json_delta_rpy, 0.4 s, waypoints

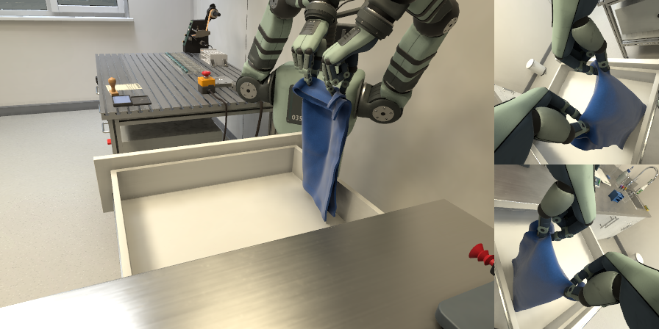R 426 56 1060, -13 13 -98, 93 -33 -17, 0, tips 12 37 104, 13 51 105, 6 38 53, -8 36 47. L 487 123 1058, -14 13 -98, -32 93 17, 0, tips 13 -36 104, 13 -50 105, 6 -38 53, -8 -36 47. Camera 1155 200 1221, -83 -32 -45, -38 92 4

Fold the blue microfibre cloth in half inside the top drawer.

{"right": {"position": {"x": -0.1, "y": 0.0, "z": 0.0}, "thumb": {"thumb_x": 6.1, "thumb_y": 35.6, "thumb_z": -23.1}, "index": {"index_x": 7.6, "index_y": -34.8, "index_z": -21.3}, "middle": {"middle_x": 0.0, "middle_y": -0.5, "middle_z": 0.1}, "ring": {"ring_x": 0.0, "ring_y": -0.1, "ring_z": 0.3}}, "left": {"position": {"x": 0.0, "y": 0.0, "z": 0.1}, "rotation": {"roll": 0.1, "pitch": 0.0, "yaw": 0.0}, "thumb": {"thumb_x": 5.8, "thumb_y": -34.1, "thumb_z": -22.8}, "index": {"index_x": 7.8, "index_y": 34.7, "index_z": -22.4}, "middle": {"middle_x": 0.0, "middle_y": -0.1, "middle_z": 0.0}, "ring": {"ring_x": 0.0, "ring_y": 0.0, "ring_z": -0.1}}}
